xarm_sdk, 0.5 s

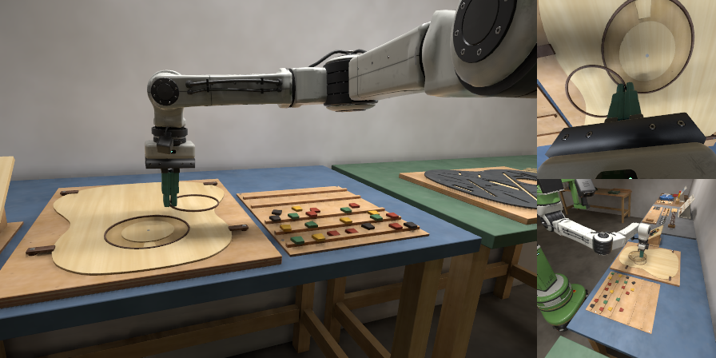R 865 205 54, 0 3 -100, 8 100 3, 4. Base. Camera 167 315 295, 87 -42 -27, -43 -90 4
arm.set_servo_cartesian([865.2, 205.4, 54.4, 178.1, 0.0, 175.6])
arm.set_gripper_position(33)
base.move(0.0, 0.0, 0.0)

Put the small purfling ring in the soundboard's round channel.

arm.set_servo_cartesian([835.5, 293.0, 41.7, 177.2, 0.1, 175.6])
arm.set_gripper_position(2)
base.move(-0.1, -0.1, 0.0)
